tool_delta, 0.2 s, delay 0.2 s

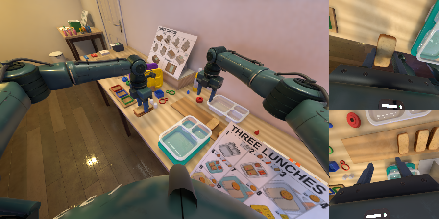R 210 401 507, 0 100 0, 68 0 -74, 62. L -104 408 433, 0 100 0, 64 0 -76, 46. Base. Head 6 45. Camera 577, 0 70 71, 100 0 0

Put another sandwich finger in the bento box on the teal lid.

R503561550 L500500500500500500495 B500500500
